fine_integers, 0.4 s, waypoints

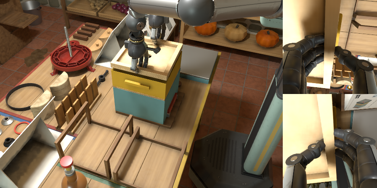R 552 41 336, -2 -6 -100, -9 -99 6, 14, tips 0 -17 144, 23 15 146, 0 15 147, -23 15 146. L 572 284 333, 0 -7 -100, 9 99 -7, 14, tips 0 16 144, 23 -17 146, 0 -16 146, -23 -16 146. Base. Camera 285 1189 1084, 21 -69 -69, -96 -28 -1
55180,4129,33601,30818,-1336,-211,1414,0,-1713,14418,2303,1478,14571,0,1471,14656,-2303,1501,14621,57172,28392,33292,-1412,-31361,1077,1420,0,1566,14373,2303,-1659,14567,0,-1624,14612,-2303,-1597,14622,0,0,0

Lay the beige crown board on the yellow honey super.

54972,4030,32810,30818,-1411,-215,28,0,40,13668,2303,570,14223,0,320,14203,-2303,473,14253,57115,28264,32477,-1491,-31369,1155,5,0,-257,13543,2303,-697,14258,0,-572,14245,-2303,-553,14255,-14,17,1
